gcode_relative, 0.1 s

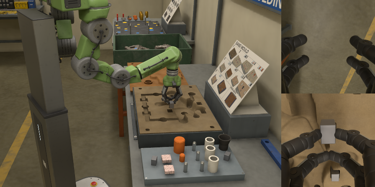R 469 -244 148, 0 -1 -100, -87 49 0, 15, tips 18 -15 145, 18 16 145, -18 5 141, -18 -4 141. L 201 561 195, 0 0 -100, -95 32 0, 63, tips 18 39 147, 18 -39 147, -18 -39 147, -18 39 147. Base. Camera -475 -1366 891, 50 75 -43, 83 -56 0

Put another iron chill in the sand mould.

T1 G91 G1 X1.2 Y2.4 Z-7.8 A0.0 B0.0 C0.0 S0.1
